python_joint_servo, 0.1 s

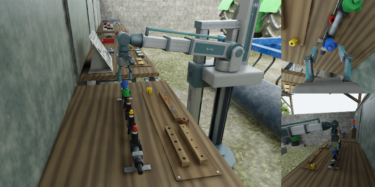R joints 83 99 126 126 0 -99 72, 139 -697 166, 0 0 -100, 42 -91 0, 62. Torso joints 651. Camera 1237 -783 568, -90 15 -41, 16 99 -1
arm.servo_j([1.443, 1.730, 0.126, 0.126, 0.000, -1.731, 1.264])
arm.gripper.move(0.062)
torso.move(0.651)

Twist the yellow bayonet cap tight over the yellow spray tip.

arm.servo_j([1.473, 1.760, 0.108, 0.108, 0.000, -1.761, 1.137])
arm.gripper.move(0.064)
